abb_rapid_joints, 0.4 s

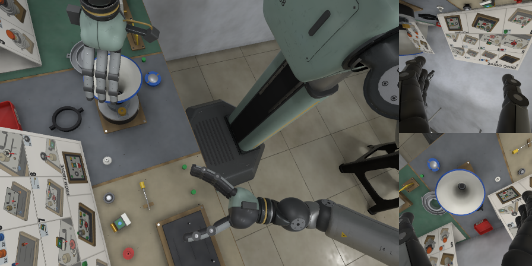R joints 123 15 -113 97 -73 29 107, 518 -50 277, 0 -1 -100, 44 90 -1, 126, tips 0 -95 131, 23 93 135, 0 93 135, -23 93 135. L joints 30 90 -103 131 55 5 -43, 431 286 175, 89 -45 -11, 46 89 4, 126, tips 0 76 145, 23 -74 147, 0 -74 147, -23 -74 147. Torso joints 750. Base. Camera 550 296 766, -30 -26 -92, -92 35 20
T_ROB_R: MoveAbsJ [122.6,14.9,-112.8,97.4,-72.6,29.3,106.6], vmax, fine, tool0;
T_ROB_R: g_MoveTo 126.1;
T_ROB_R: Set_thumb [0.0,-95.2,131.5];
T_ROB_R: Set_index [23.0,93.1,134.5];
T_ROB_R: Set_middle [0.0,93.1,134.5];
T_ROB_R: Set_ring [-23.0,93.1,134.5];
T_ROB_L: MoveAbsJ [30.4,89.7,-102.5,131.3,54.6,5.3,-42.7], vmax, fine, tool0;
T_ROB_L: g_MoveTo 126.1;
T_ROB_L: Set_thumb [0.0,75.7,144.9];
T_ROB_L: Set_index [23.0,-74.1,146.5];
T_ROB_L: Set_middle [0.0,-74.1,146.5];
T_ROB_L: Set_ring [-23.0,-74.1,146.5];
Set_torso [750.5];
Set_base [0.0,0.0,0.0];

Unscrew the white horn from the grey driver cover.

T_ROB_R: MoveAbsJ [116.8,17.0,-112.1,98.5,-72.3,23.3,143.3], vmax, fine, tool0;
T_ROB_R: Set_thumb [0.0,-88.6,136.3];
T_ROB_R: Set_index [23.0,85.2,139.7];
T_ROB_R: Set_middle [0.0,85.2,139.7];
T_ROB_R: Set_ring [-23.0,85.2,139.7];
Set_base [0.1,0.1,0.0];
